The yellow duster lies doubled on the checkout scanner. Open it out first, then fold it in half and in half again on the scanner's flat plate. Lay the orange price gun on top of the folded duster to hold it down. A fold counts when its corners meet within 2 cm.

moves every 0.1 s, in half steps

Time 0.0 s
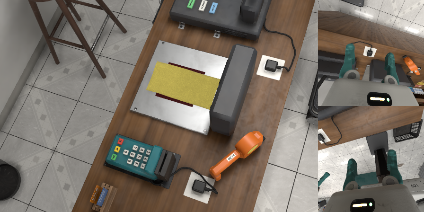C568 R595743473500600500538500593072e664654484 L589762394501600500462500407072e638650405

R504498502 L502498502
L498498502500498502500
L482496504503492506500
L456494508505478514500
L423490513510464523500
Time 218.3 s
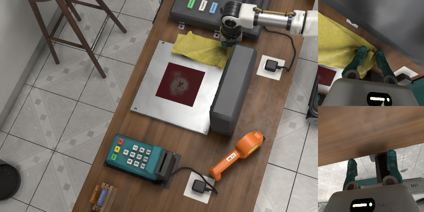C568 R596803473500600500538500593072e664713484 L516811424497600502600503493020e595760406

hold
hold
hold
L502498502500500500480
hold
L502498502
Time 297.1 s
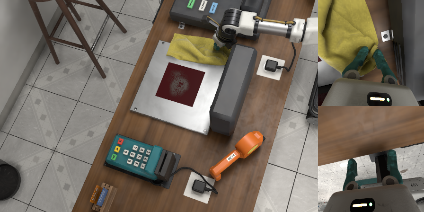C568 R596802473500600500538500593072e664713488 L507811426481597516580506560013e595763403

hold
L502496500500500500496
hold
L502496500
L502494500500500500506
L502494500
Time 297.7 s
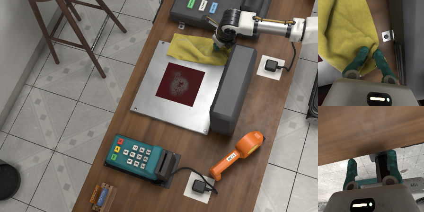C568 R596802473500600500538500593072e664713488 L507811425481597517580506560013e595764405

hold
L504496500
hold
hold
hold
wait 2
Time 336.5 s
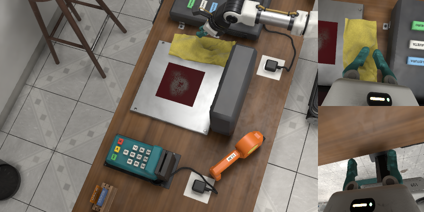C568 R596802473500600500538500593072e664713488 L490796432445581518549515586009e596759404

L499500510483532511500
L499500508485532511500
L497500508485532511500
L499502508485530511500
L499502510483530511500
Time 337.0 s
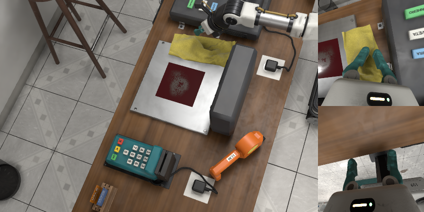C568 R596802473500600500538500593072e664713488 L489797434442579522568532566009e596760403

L499502510483530511500
L499500510483532511500
L499500508485528509500
L501500508489524507500
L501500506492516505500
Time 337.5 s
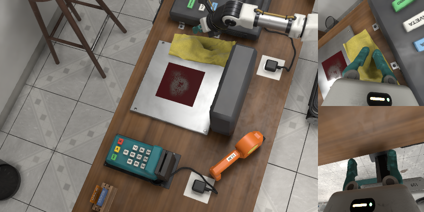C568 R596802473500600500538500593072e664713488 L488798436442577526579546541009e595762405

hold
hold
L504496502500500502500
hold
hold
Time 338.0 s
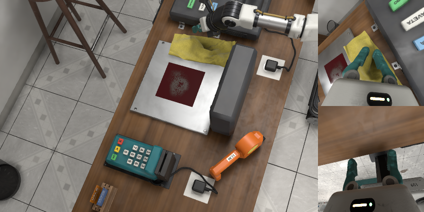C568 R596802473500600500538500593072e664713488 L487798436441576527579548538009e595763405

L502500500508492497515
L500502500516484497500
L498504502522476496500
L496504502524474496500
L494504501526472494500
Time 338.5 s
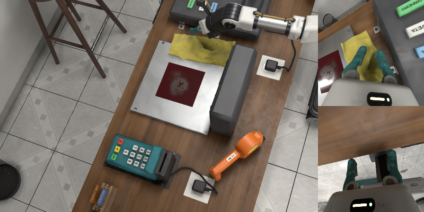C568 R596802473500600500538500593072e664713488 L486799436440574529574539555024e595764405

L494504503526472494500
L494504503528470494500
L496502502526472496500
L496504502526472496500
L494504501526472496500
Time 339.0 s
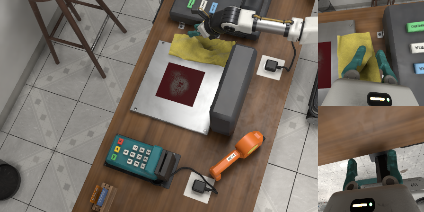C568 R596802473500600500538500593072e665713488 L484801436436571530559519579024e594766405

L494504501526472494500
L496504502526472494500
L496506502524476496500
L496510500518480498500
L498516502510488499500
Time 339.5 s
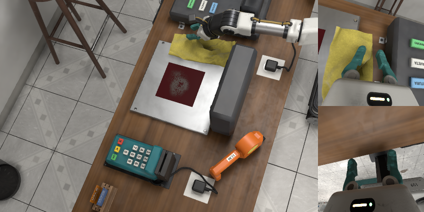C568 R596802473500600500538500593072e665713488 L482803436433568530540499592024e594768407

L498520502504496502500
L500518502
L502514502
L504510502
L506508501
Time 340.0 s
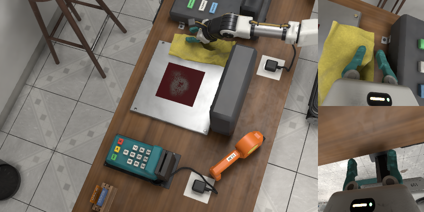C568 R596802473500600500538500593072e665713488 L481808437432567530538497592024e594771408

L506508499
L504508500
L504508500
L504506502
hold
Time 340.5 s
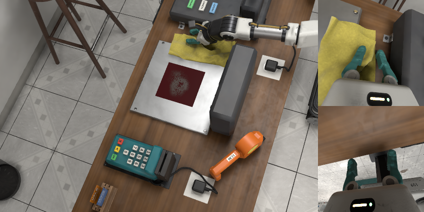C568 R596802473500600500538500593072e664713488 L481811436432567530538497592024e594772408

hold
hold
L504498500500500500488
hold
L504498498
hold
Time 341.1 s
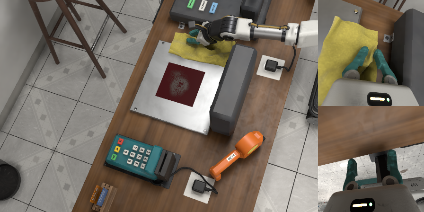C568 R596802473500600500538500593072e664713488 L481811436432567530538497592012e594772408

hold
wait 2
L504498500
hold
hold
L504496500500500500494
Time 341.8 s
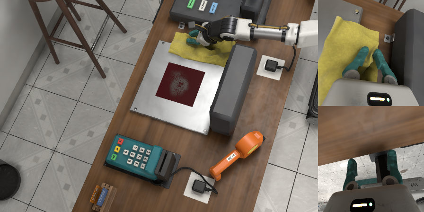C568 R596802473500600500538500593072e664713488 L481811436432567530538497592012e594773409

L504496498500500500494
L504498498500500500494
hold
L504496500500500502495
hold
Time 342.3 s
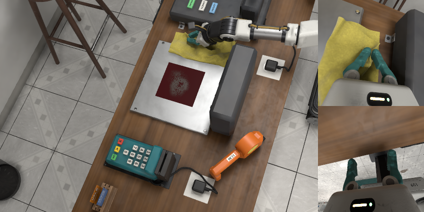C568 R596802473500600500538500593072e664713488 L480811435432566530538497592003e594773409

hold
L504498502
hold
hold
hold
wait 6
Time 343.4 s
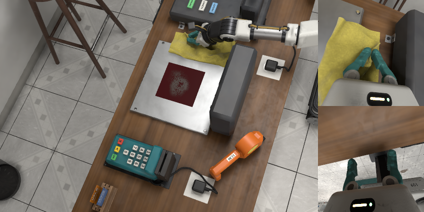C568 R596802473500600500538500593072e664713488 L480811435431566530538497592001e594773409

hold
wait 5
L504492502498498500500
L502488502498496502500
L502482502498496504500
L502482502498496504500
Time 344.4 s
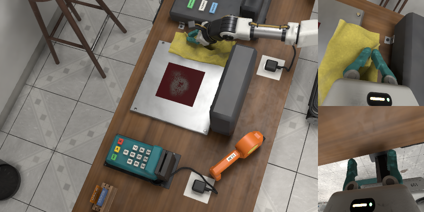C568 R596802473500600500538500593072e664713488 L480809435430566528536498593001e594772408

L502482502498496504500
L502484502498498504500
R502498502
hold
L504496502
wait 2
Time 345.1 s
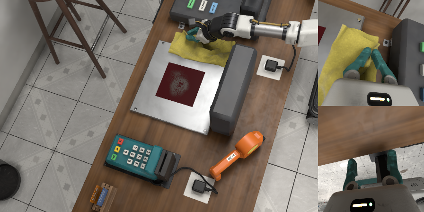C568 R596802473500600500538500593072e664713488 L479807436428564527535500594001e594770407

hold
hold
hold
hold
hold
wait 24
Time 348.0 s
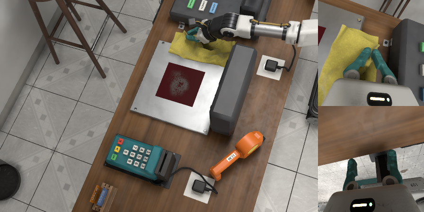C568 R596802473500600500538500593072e664713488 L479807436428564527535500594001e594770407

hold
hold
hold
hold
hold
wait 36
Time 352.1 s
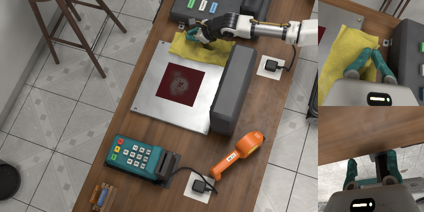C568 R596802473500600500538500593072e664713488 L479807436428564527535500594001e594770407

hold
hold
hold
hold
hold
hold
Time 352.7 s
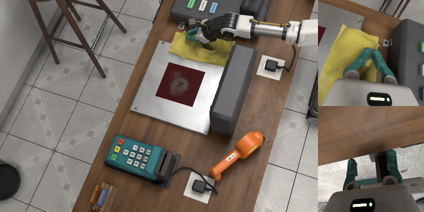C568 R596802473500600500538500593072e664713488 L479807436428564527535500594001e594770407

hold
hold
hold
hold
hold
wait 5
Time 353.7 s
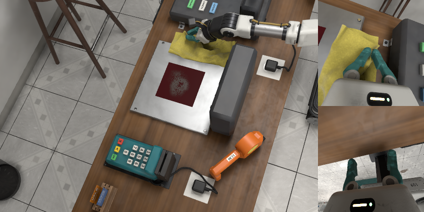C568 R596802473500600500538500593072e664713488 L479807436428564527535500594001e594770407

hold
hold
hold
hold
hold
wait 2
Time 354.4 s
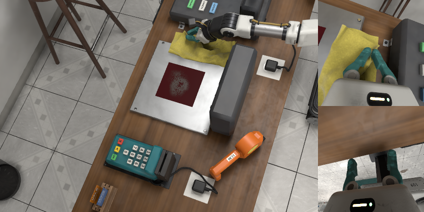C568 R596802473500600500538500593072e664713488 L479807436428564527535500594001e594770407

hold
hold
hold
hold
hold
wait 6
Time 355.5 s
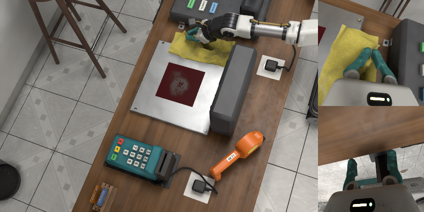C568 R596802473500600500538500593072e664713488 L479807436428564527535500594001e594770407

hold
hold
hold
L498496502503498506500
L492496505503498512500
